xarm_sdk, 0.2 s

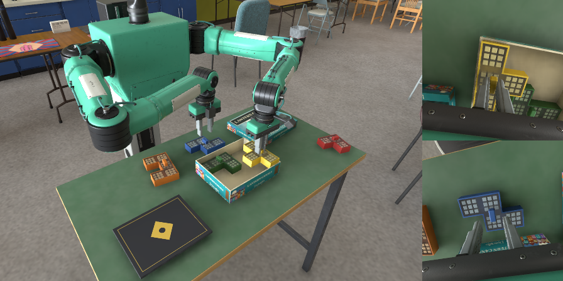R 393 44 83, 0 -1 -100, 5 100 -1, 35. L 603 121 84, 0 0 -100, -2 -100 0, 11. Base. Camera 1099 -500 681, -63 51 -59, 63 78 0
right.set_servo_cartesian([393.1, 44.0, 82.8, -179.7, -0.1, 177.2])
right.set_gripper_position(273)
left.set_servo_cartesian([602.7, 121.4, 84.0, 179.9, 0.0, -1.2])
left.set_gripper_position(87)
base.move(0.0, 0.0, 0.0)

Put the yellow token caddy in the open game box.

right.set_servo_cartesian([393.4, 44.0, 82.6, -179.7, -0.1, 177.2])
left.set_servo_cartesian([606.2, 125.1, 74.9, 179.8, -0.1, -1.2])
left.set_gripper_position(0)
base.move(0.2, 0.0, 0.0)
